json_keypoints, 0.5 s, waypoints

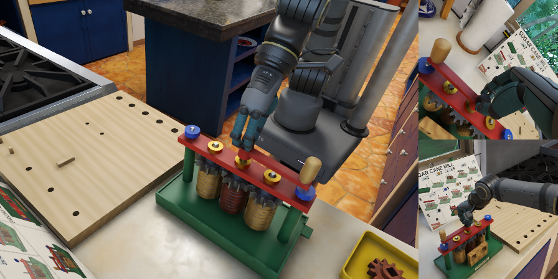R 512 96 199, 0 0 -100, 99 11 0, 14, tips 13 25 104, 18 51 106, 3 51 105. Base. Camera 846 267 471, -63 -48 -61, -67 74 11
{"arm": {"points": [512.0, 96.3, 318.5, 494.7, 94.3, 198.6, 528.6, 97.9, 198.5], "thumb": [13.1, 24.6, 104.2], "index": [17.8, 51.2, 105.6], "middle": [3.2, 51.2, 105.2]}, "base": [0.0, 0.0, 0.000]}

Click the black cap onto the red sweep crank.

{"arm": {"points": [511.7, 96.3, 319.3, 485.8, 93.4, 199.3, 537.0, 98.8, 199.2], "thumb": [12.9, 14.7, 104.6], "index": [17.9, 63.0, 105.9], "middle": [3.3, 63.0, 105.7]}, "base": [-0.2, -0.1, 0.000]}
